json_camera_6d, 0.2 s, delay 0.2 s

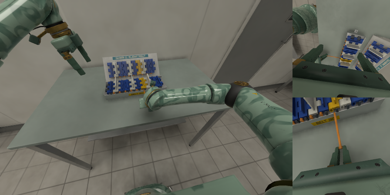R 9 40 573, -12 17 98, 98 -14 15, 10. L -278 -147 441, 20 65 73, -19 -71 68, 110. Base. Head -11 46. Camera 1342, 0 -70 -72
{"right": {"position": [0.009, 0.040, 0.573], "rotation": [-0.160, -0.976, 0.148, 0.979, -0.138, 0.148], "gripper": 0.010}, "left": {"position": [-0.278, -0.147, 0.441], "rotation": [-0.960, 0.279, 0.015, -0.195, -0.707, 0.680], "gripper": 0.110}, "base": [0.000, 0.000, 0.000], "head": [-0.199, 0.800]}

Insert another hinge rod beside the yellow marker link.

{"right": {"position": [0.002, 0.041, 0.572], "rotation": [-0.160, -0.976, 0.146, 0.979, -0.138, 0.150], "gripper": 0.000}, "left": {"position": [-0.278, -0.147, 0.441], "rotation": [-0.960, 0.279, 0.015, -0.195, -0.707, 0.680], "gripper": 0.110}, "base": [0.000, 0.000, 0.000], "head": [-0.196, 0.800]}
